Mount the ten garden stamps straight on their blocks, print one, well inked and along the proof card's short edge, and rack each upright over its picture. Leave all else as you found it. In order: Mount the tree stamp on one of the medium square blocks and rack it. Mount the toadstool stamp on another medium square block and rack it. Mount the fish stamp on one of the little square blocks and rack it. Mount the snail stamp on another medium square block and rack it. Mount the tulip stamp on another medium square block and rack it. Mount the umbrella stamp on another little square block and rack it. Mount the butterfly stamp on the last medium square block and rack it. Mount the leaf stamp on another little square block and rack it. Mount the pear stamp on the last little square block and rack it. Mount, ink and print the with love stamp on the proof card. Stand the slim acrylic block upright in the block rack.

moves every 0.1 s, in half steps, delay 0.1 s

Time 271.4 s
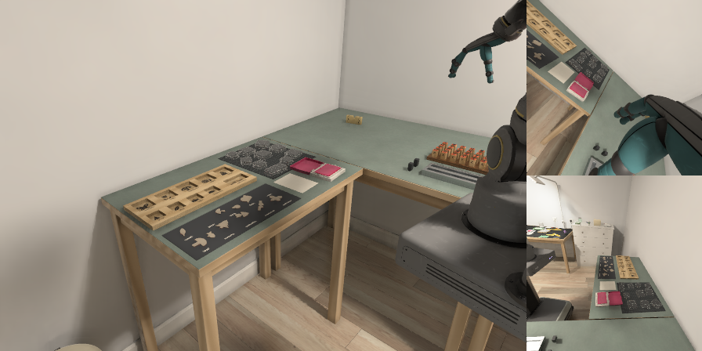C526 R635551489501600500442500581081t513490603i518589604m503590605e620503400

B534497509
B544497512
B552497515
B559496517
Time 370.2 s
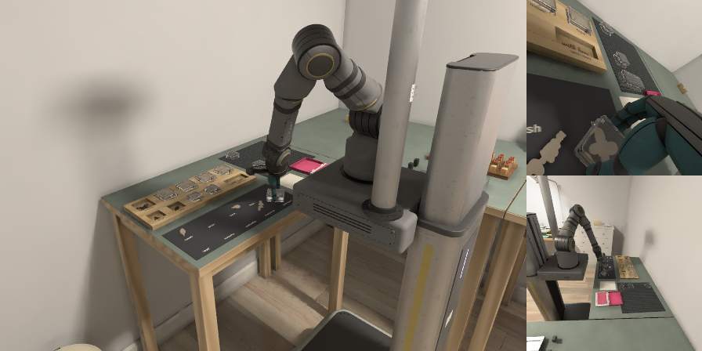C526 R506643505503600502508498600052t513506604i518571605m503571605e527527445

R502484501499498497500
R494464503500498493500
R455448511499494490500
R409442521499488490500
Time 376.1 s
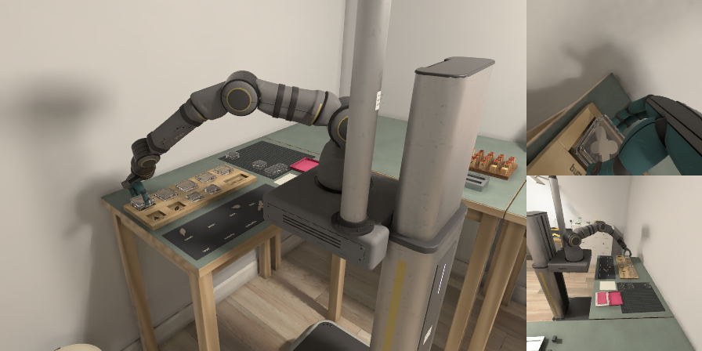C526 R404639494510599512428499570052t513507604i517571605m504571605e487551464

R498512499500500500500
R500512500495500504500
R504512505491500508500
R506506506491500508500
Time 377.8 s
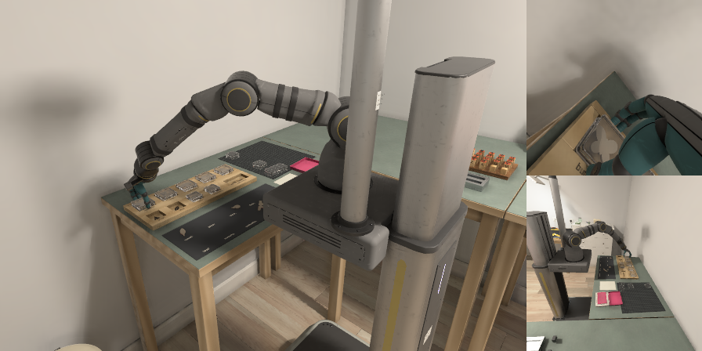C526 R404642494507599508428499570055t513506604i518573605m504573606e487551465

Rt500493500
Rt500494500
Rt500495500
R502494501
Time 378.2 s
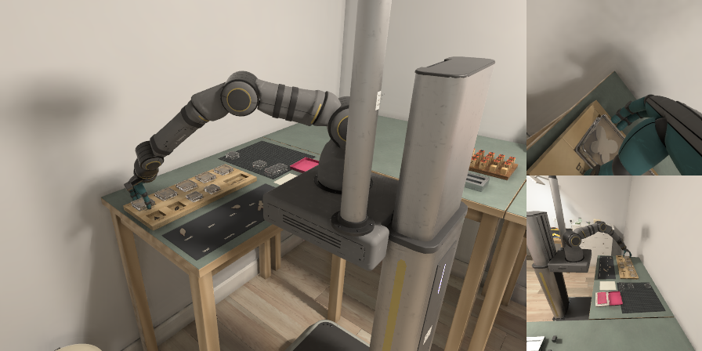C526 R404642494507599508428499570065t512500604i518578605m504577606e487551464

R501482503
R501456503t501500500
R501424503t500503500
R499402502t500504500e522442501
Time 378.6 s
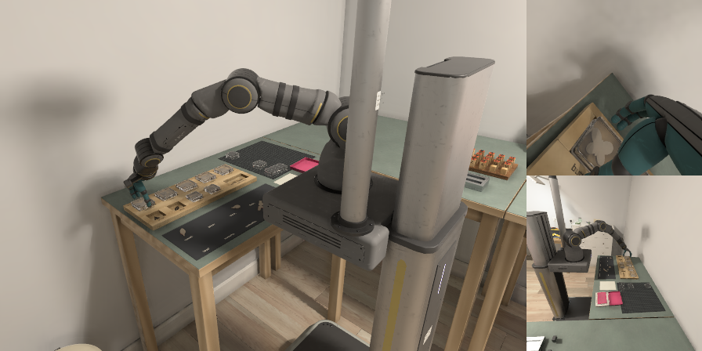C526 R404639494507599508428499570068t513497604i518578605m504577606e487550465

R498394499e524442502
R500408500e522452501
R500428500
R502454501
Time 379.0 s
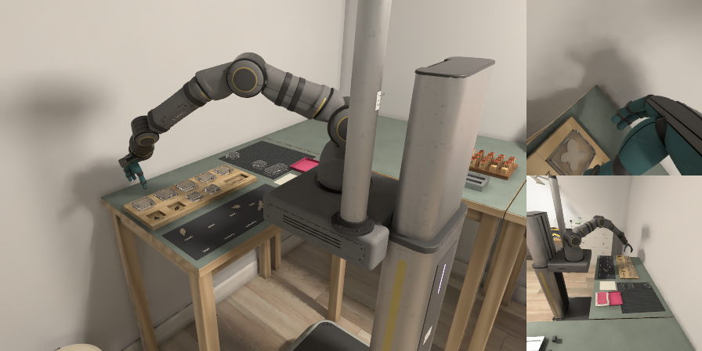C526 R404623494506599508428499570064t513501604i518578605m504577606e491541465

hold
hold
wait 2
R502498508
R505500531503498502500
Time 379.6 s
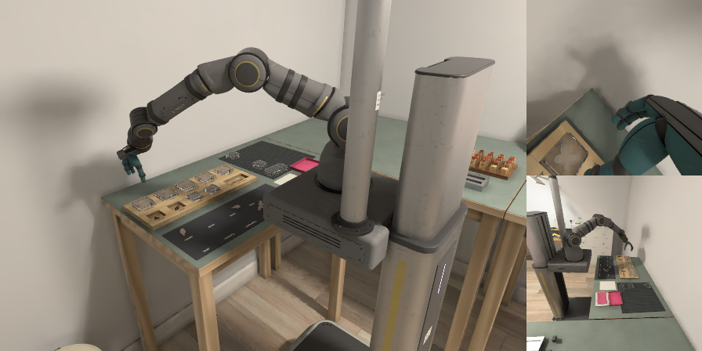C526 R404619494507599508428499570064t513501604i518578605m504577606e492538465

R513502574510498506500
R527506629520496509500
R550506681525494512500e509492528
R583506721528490512500e512490535
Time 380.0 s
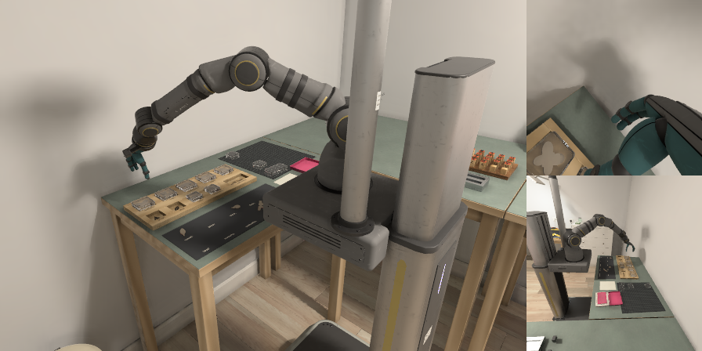C526 R405620504504599513428494569064t513501604i518578605m504577606e493537468

R622504744527488506500
R670502746521486500500
R715502728510488494500e524484551
R750500691499490490500e527482546
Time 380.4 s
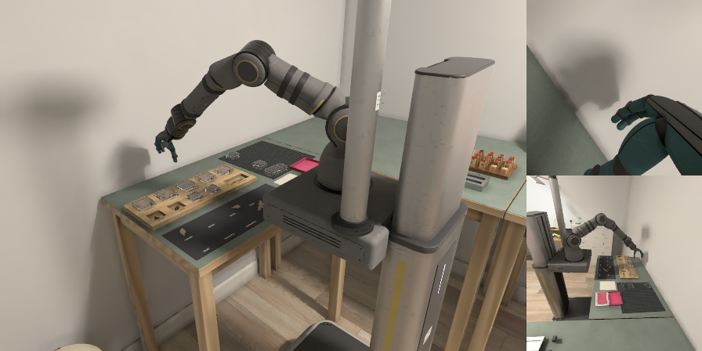C526 R421621541499596528424481562064t513501604i518578605m504577606e495535475

R770496644485494489500e529482542
R768494595476500489500e530480540
R749490553471506490500e530482536
R708490521471508495500e525486528
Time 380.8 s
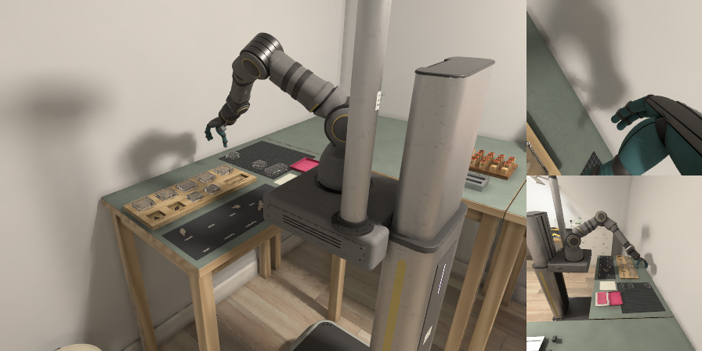C526 R462620568502597524421487559064t513501604i518578605m504577606e500532482

R653490503474508497500e519490520
R593492496e511494513
hold
R514498499
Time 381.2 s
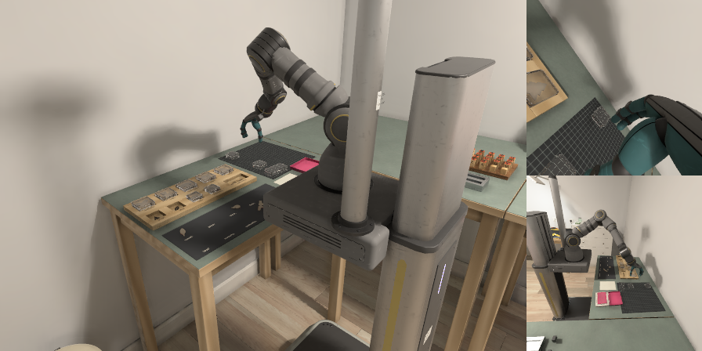C526 R491619569506599510423498564064t513501604i518578605m504577606e504530486

R503500499498500499500
hold
hold
R489504512497500501500
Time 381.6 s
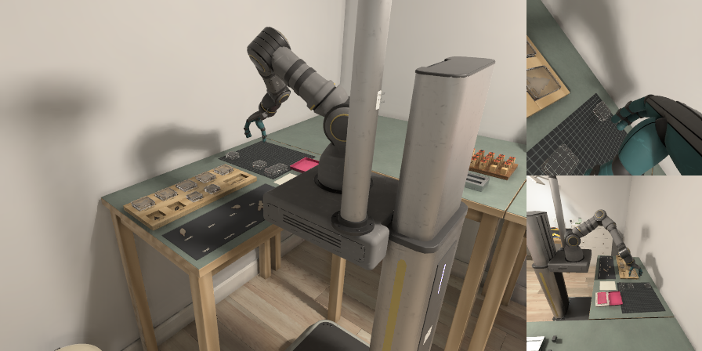C526 R493619569506599509423499564064t513501604i518578605m504577606e504530486

R476512525495500504500
R449526549494500506500
R427540571494500506500
R406552587494500506500
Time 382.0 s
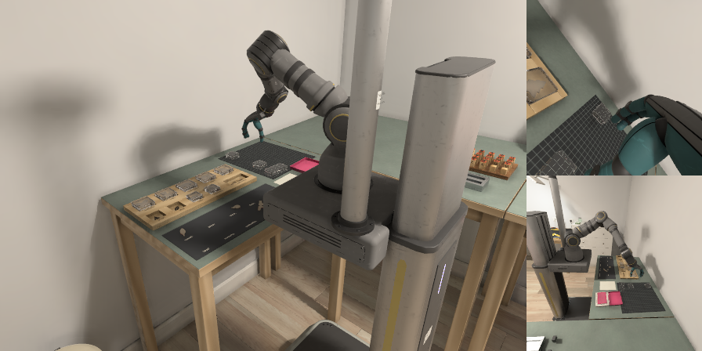C526 R490620572505600507423499564064t513501604i518578605m504577606e503533489

R397562595494500506500e497620577
R402570589e508626574
R418574575e518626566
R445564551
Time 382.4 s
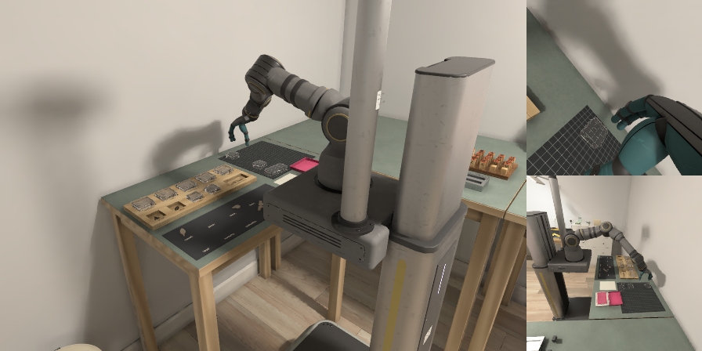C526 R474629586503600503423500564064t513501604i518578605m504577606e502550501

R469552530
R487532515502502504500
R494516506
hold
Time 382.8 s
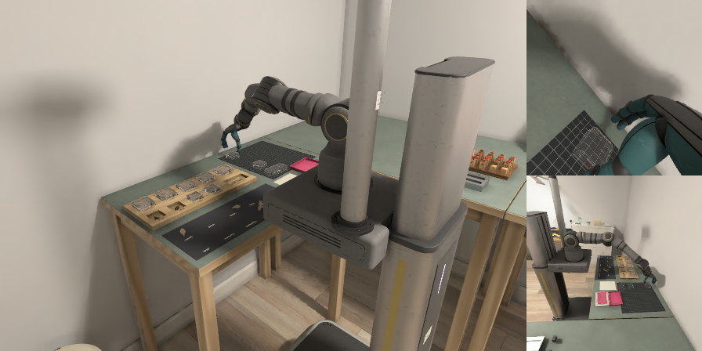C526 R467638593502600503423500564064t513501604i518578605m504577606e505564507

hold
hold
R502508501t500503500i500495501m500497500
R502516501t500505500i500493501m500495500
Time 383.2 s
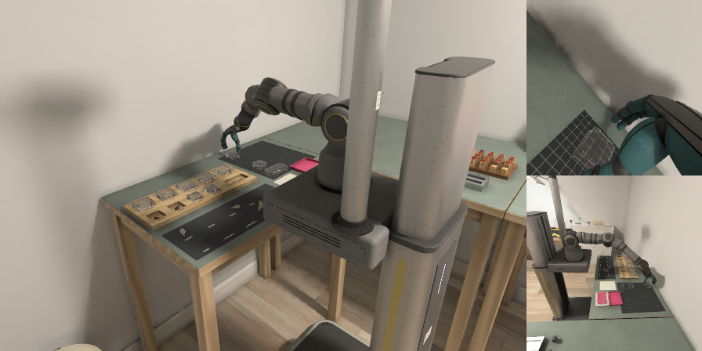C526 R467639593501600504424498564064t513501604i518578605m504577606e505564507

R502522501t500505500i500494500
R502522501t500502500i500499500m500500499
R500518500t500506500i500497500m500498499
R502512501t500501500i500499500m500499500
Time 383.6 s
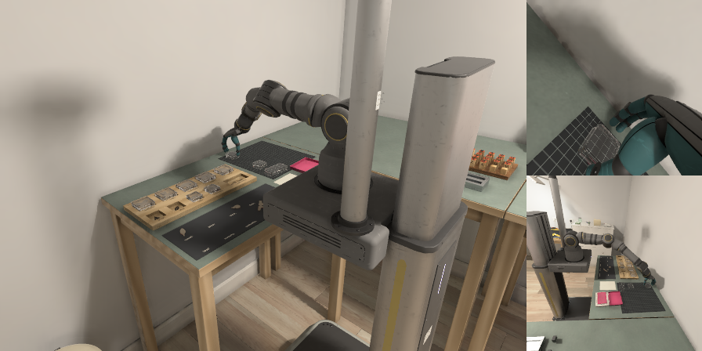C526 R467642593501600504424498564055t513505604i517572605m504573605e506566508

Rt500505500i500496500m500497500
Rt500499500i500501500m500499500
Ri500501500
hold
Rt500499500
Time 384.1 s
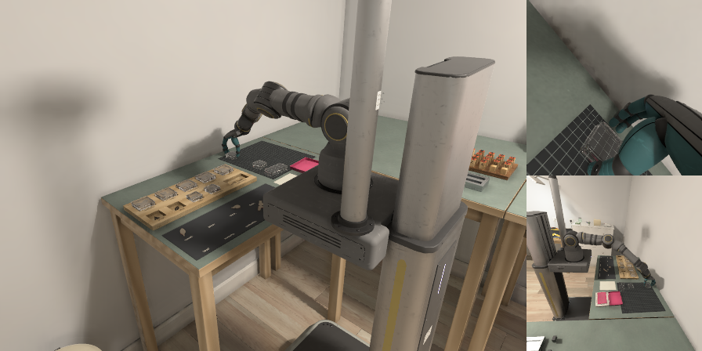C526 R467644594501600504424498564051t513507605i517571606m504571605e506567508

hold
Rt500505500i500496500m500495500
R500500500
Ri500495500
Rt500504500i500495500m500495500
Rt500504500i500495500m500495500
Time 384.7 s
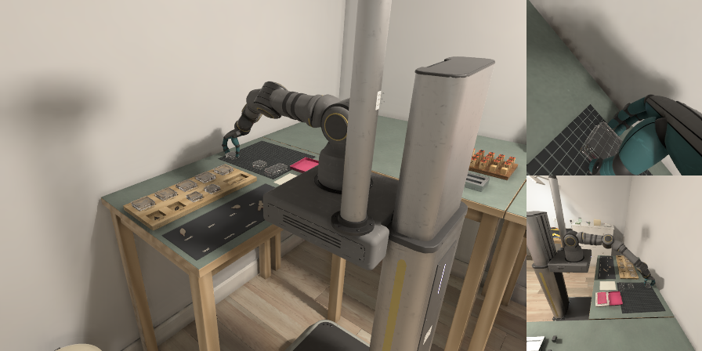C526 R467644594501600504424498564043t513511605i517567606m504567605e506567508

Rt500504500i500495500
Rt500501500i500499500m499500500
R501500498t500506499i500497499m500500499
Rt500510499i500495499m500498500
Rt500511498i500493498m500497499
R500490500t501511499i500492499m500495500
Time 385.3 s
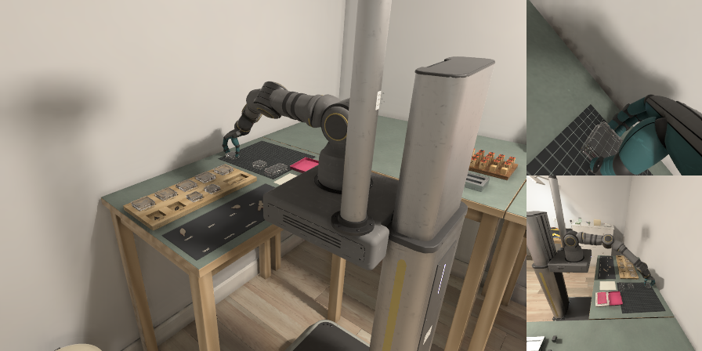C526 R467644593501600504424498564039t513513604i517564605m504565605e506567508

R500472500t501511498m500495499
R496452484
R492434454500498500500
R482438411500494500500e450408423
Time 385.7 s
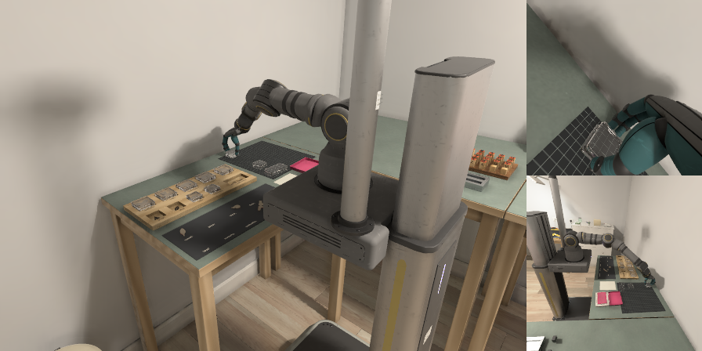C526 R467641593501600504424498565038t513514604i518564605m504564605e505564507

R474456369498492499500
R469478341498490499500
R467494329498490499500
R468502324498490499500e477422388
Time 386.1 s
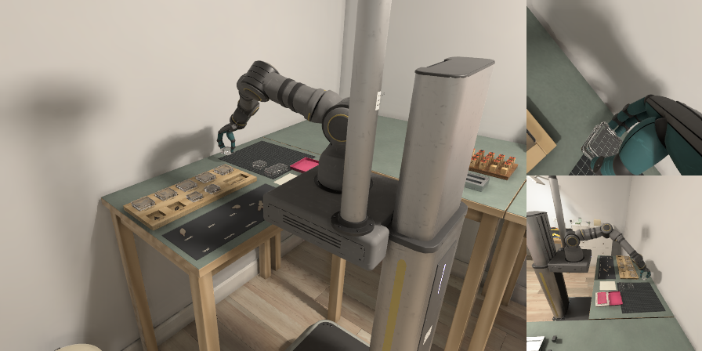C526 R463633576500600504421498562038t513514604i518564605m504564605e498549494

R468506327498490499500e486434388
R468504327498490499500e494442390
R467502329498490499500e505446392
R468498327498490499500e512450391
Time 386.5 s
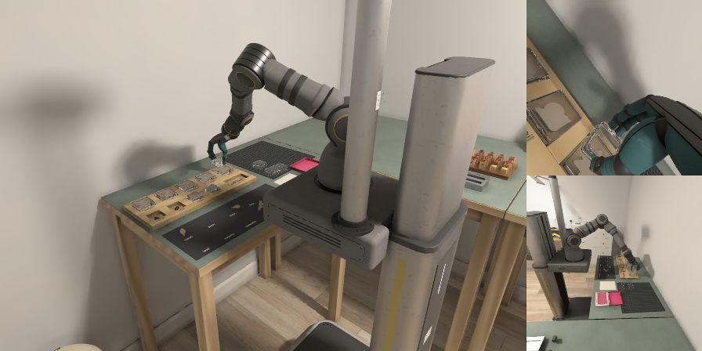C526 R457633545500600504418497557038t513514604i518564605m504564605e495535472

R469498325498490499500
R469498325498490499500
R468500327498490499500
R469500330498490499500
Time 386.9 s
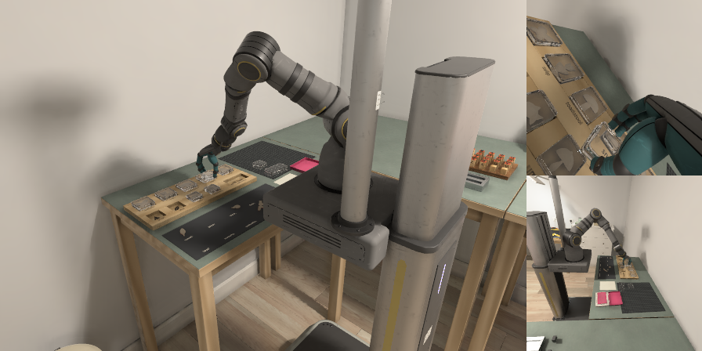C526 R452633521500600504415498553037t513514604i518564605m504564605e497530458

R470500332499490497500
R471498331498490499500
R470498328498490499500
R470498332500490500500
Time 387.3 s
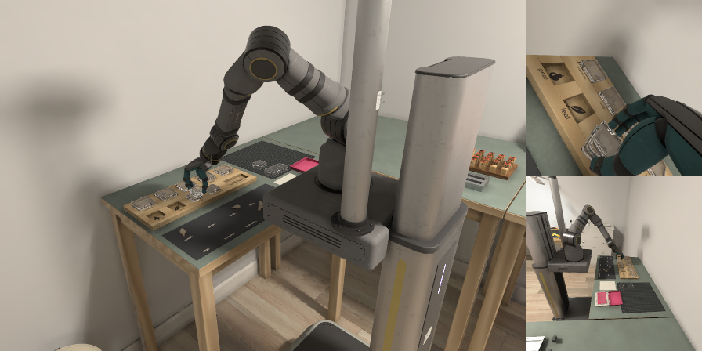C526 R447633493500600504413498548037t513514604i518564605m504564605e502527442

R473500343500490500500
R477500371500492500500
R483500405
R487500442
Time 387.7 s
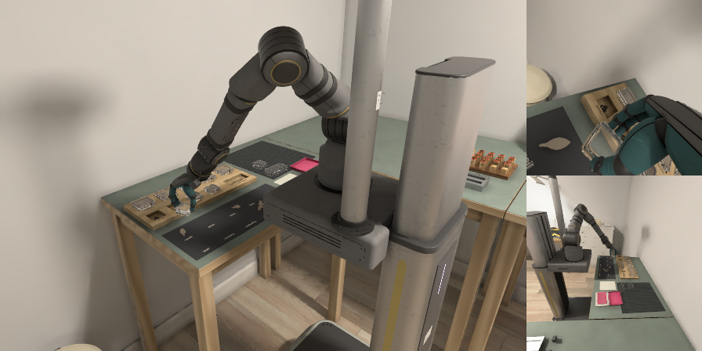C526 R442633468500600504410498544037t513514604i518564605m504564605e510527429

R494500471
hold
hold
hold
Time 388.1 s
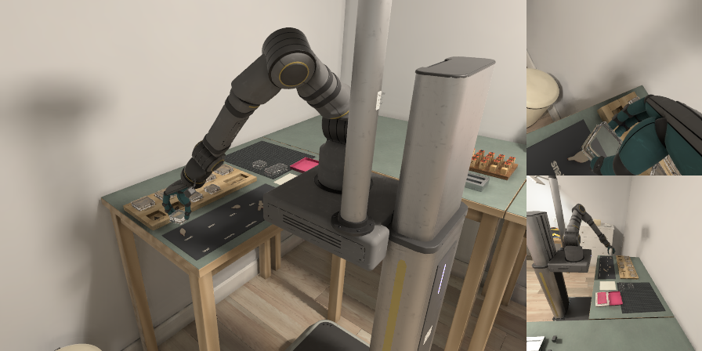C526 R441633460500600504410498543038t513514604i518564605m504564605e511527426

hold
hold
hold
R500498504
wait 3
R504518500e496522479
R507536500
